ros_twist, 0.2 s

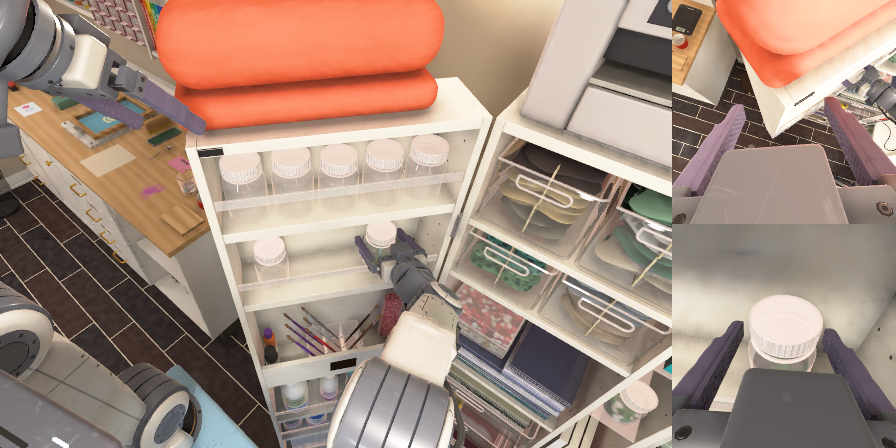R 780 85 71, 54 76 -35, 81 -58 0, 80. L 482 226 429, 60 12 -79, 36 -92 13, 80. Camera 301 -180 680, 54 43 -73, 64 -77 2

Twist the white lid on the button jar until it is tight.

right_twist: {linear: {x: 0.000, y: -0.004, z: -0.045}, angular: {x: -0.23, y: 0.17, z: -0.02}}
right_gripper: {position: 0.080}
left_twist: {linear: {x: 0.019, y: -0.124, z: 0.000}, angular: {x: -0.60, y: -0.06, z: 0.15}}
left_gripper: {position: 0.080}
